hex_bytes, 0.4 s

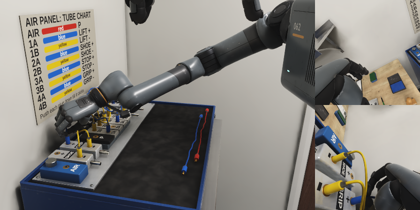R -283 386 782, -57 82 10, -58 -31 -75, 0, tips 16 37 108, 24 52 108, 6 44 67, -13 42 59. L 42 11 320, 0 100 0, 100 0 -1, 96, tips 17 13 122, 29 -106 123, 6 -107 125, -18 -107 121. Base. Camera 453, 0 35 94, 100 0 0

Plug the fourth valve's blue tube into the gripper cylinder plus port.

8767FC6608168C47AEEA97FC7A681680886F81380080A83F8027F4838800800800800800800000800800800800800800800800800800800800800800800
